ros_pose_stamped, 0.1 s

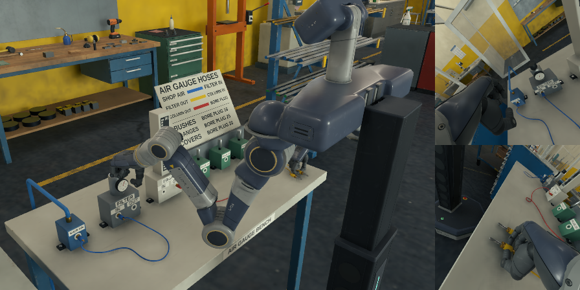R 349 -469 -5, -9 2 -100, 14 99 0, 0, tips 17 35 105, 19 57 107, 7 44 65, -10 41 58, -21 41 52. L 468 358 273, 25 5 -97, -95 -17 -26, 12, tips 17 -28 107, 18 -66 108, 7 -44 74, -10 -40 66, -21 -39 59. Base. Camera -357 899 850, 59 -68 -43, -75 -66 1
right_pose: {position: {x: 0.3491, y: -0.4694, z: -0.0046}, orientation: {x: -0.072, y: -0.996, z: -0.005, w: 0.043}}
right_gripper: {position: 0.0005}
right_thumb: {thumb_x: 0.0175, thumb_y: 0.0351, thumb_z: 0.1052}
right_index: {index_x: 0.0186, index_y: 0.0573, index_z: 0.1067}
right_middle: {middle_x: 0.0068, middle_y: 0.0439, middle_z: 0.0647}
right_ring: {ring_x: -0.0098, ring_y: 0.0414, ring_z: 0.0576}
right_little: {little_x: -0.0213, little_y: 0.0406, little_z: 0.0525}
left_pose: {position: {x: 0.4677, y: 0.3583, z: 0.2731}, orientation: {x: -0.761, y: 0.636, z: -0.082, w: 0.099}}
left_gripper: {position: 0.0124}
left_thumb: {thumb_x: 0.0173, thumb_y: -0.0276, thumb_z: 0.1066}
left_index: {index_x: 0.0176, index_y: -0.0663, index_z: 0.1079}
left_middle: {middle_x: 0.0065, middle_y: -0.0438, middle_z: 0.0745}
left_ring: {ring_x: -0.0101, ring_y: -0.0399, ring_z: 0.0660}
left_little: {little_x: -0.0211, little_y: -0.0388, little_z: 0.0594}
base: {forward: 0.0000, left: 0.0000, turn_left: 0.000}

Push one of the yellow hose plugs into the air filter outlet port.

right_pose: {position: {x: 0.3491, y: -0.4701, z: -0.0044}, orientation: {x: -0.072, y: -0.996, z: -0.005, w: 0.043}}
right_gripper: {position: 0.0000}
right_thumb: {thumb_x: 0.0196, thumb_y: 0.0513, thumb_z: 0.0959}
right_index: {index_x: 0.0221, index_y: 0.0414, index_z: 0.0971}
right_middle: {middle_x: 0.0068, middle_y: 0.0450, middle_z: 0.0625}
right_ring: {ring_x: -0.0098, ring_y: 0.0426, ring_z: 0.0559}
right_little: {little_x: -0.0214, little_y: 0.0417, little_z: 0.0514}
left_pose: {position: {x: 0.4677, y: 0.3584, z: 0.2730}, orientation: {x: -0.761, y: 0.636, z: -0.082, w: 0.100}}
left_gripper: {position: 0.0119}
left_thumb: {thumb_x: 0.0166, thumb_y: -0.0277, thumb_z: 0.1066}
left_index: {index_x: 0.0176, index_y: -0.0661, index_z: 0.1079}
left_middle: {middle_x: 0.0065, middle_y: -0.0439, middle_z: 0.0742}
left_ring: {ring_x: -0.0102, ring_y: -0.0399, ring_z: 0.0660}
left_little: {little_x: -0.0206, little_y: -0.0389, little_z: 0.0586}
base: {forward: 0.0000, left: -0.0002, turn_left: 0.000}
